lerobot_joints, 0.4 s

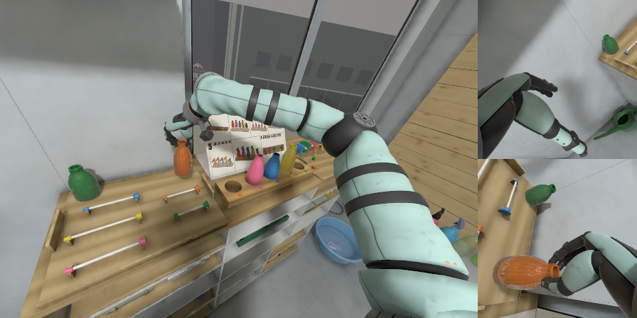R joints 118 65 -84 89 110 -62 7, 661 -142 169, 32 -21 -93, 55 84 0, 20, tips 12 21 104, 18 53 105, 3 54 105. L joints 34 112 34 104 150 -122 74, 411 373 335, 0 0 -100, -100 0 0, 81, tips 13 10 103, 18 -89 104, 3 -90 105. Torso joints 131. Base. Head -31 19. Camera 226 -47 416, 68 -49 -54, -50 -85 15
{"right_j1.pos": 118.1, "right_j2.pos": 64.8, "right_j3.pos": -83.8, "right_j4.pos": 88.9, "right_j5.pos": 110.4, "right_j6.pos": -62.4, "right_j7.pos": 6.8, "right_grip.pos": 24, "right_thumb_x.pos": 12.3, "right_thumb_y.pos": 21.2, "right_thumb_z.pos": 104.4, "right_index_x.pos": 18.3, "right_index_y.pos": 53.0, "right_index_z.pos": 105.2, "right_middle_x.pos": 3.5, "right_middle_y.pos": 53.8, "right_middle_z.pos": 105.2, "left_j1.pos": 34.4, "left_j2.pos": 111.8, "left_j3.pos": 33.7, "left_j4.pos": 103.5, "left_j5.pos": 149.6, "left_j6.pos": -122.5, "left_j7.pos": 74.3, "left_grip.pos": 100, "left_thumb_x.pos": 12.7, "left_thumb_y.pos": 10.4, "left_thumb_z.pos": 103.3, "left_index_x.pos": 17.8, "left_index_y.pos": -89.1, "left_index_z.pos": 104.3, "left_middle_x.pos": 3.4, "left_middle_y.pos": -89.5, "left_middle_z.pos": 105.2, "t1.pos": 131.4, "forward.pos": 0.0, "left.pos": 0.0, "turn_left.pos": 0.0, "pan.pos": -31.4, "tilt.pos": 19.3}

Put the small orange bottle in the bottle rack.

{"right_j1.pos": 123.8, "right_j2.pos": 82.0, "right_j3.pos": -90.2, "right_j4.pos": 107.7, "right_j5.pos": 104.4, "right_j6.pos": -67.2, "right_j7.pos": 27.2, "right_grip.pos": 6, "right_thumb_x.pos": 14.3, "right_thumb_y.pos": 33.2, "right_thumb_z.pos": 101.4, "right_index_x.pos": 17.4, "right_index_y.pos": 45.0, "right_index_z.pos": 103.2, "right_middle_x.pos": 3.5, "right_middle_y.pos": 50.8, "right_middle_z.pos": 104.2, "left_j1.pos": 34.5, "left_j2.pos": 112.1, "left_j3.pos": 33.7, "left_j4.pos": 103.3, "left_j5.pos": 149.7, "left_j6.pos": -122.5, "left_j7.pos": 74.3, "left_grip.pos": 100, "left_thumb_x.pos": 12.7, "left_thumb_y.pos": 10.4, "left_thumb_z.pos": 103.3, "left_index_x.pos": 17.8, "left_index_y.pos": -89.1, "left_index_z.pos": 104.3, "left_middle_x.pos": 3.4, "left_middle_y.pos": -89.5, "left_middle_z.pos": 105.2, "t1.pos": 130.5, "forward.pos": 0.0, "left.pos": -0.2, "turn_left.pos": 0.0, "pan.pos": -31.4, "tilt.pos": 19.3}
